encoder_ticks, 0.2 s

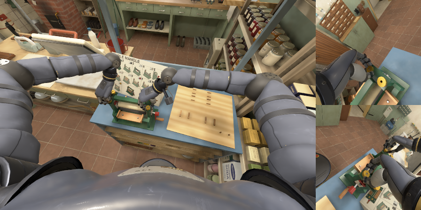R joints 75 20 -95 95 93 -48 -32, 427 76 221, 0 0 -100, -19 98 0, 16, tips 14 31 124, 24 63 126, 6 61 125, -10 43 56, -22 42 51. L joints 84 42 -105 88 94 -107 -168, 464 305 222, 0 0 -100, 83 -56 0, 17, tips 16 -31 125, 23 -62 124, 6 -64 125, -10 -43 56, -22 -42 51. Torso joints 913. Base. Camera 120 3 749, 52 3 -85, 6 -100 0
2897,2273,968,3134,3109,1496,1684,16,14,31,124,24,63,126,6,61,125,-10,43,56,-22,42,51,3000,2530,858,3045,3114,829,141,17,16,-31,125,23,-62,124,6,-64,125,-10,-43,56,-22,-42,51,913,0,0,2048

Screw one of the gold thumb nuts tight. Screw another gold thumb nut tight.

2896,2268,972,3129,3121,1485,1650,1,18,45,120,22,53,123,6,56,123,-10,43,56,-22,42,50,2998,2543,864,3051,3124,835,161,2,16,-46,120,23,-58,123,6,-58,123,-10,-43,56,-21,-42,51,913,0,0,2048
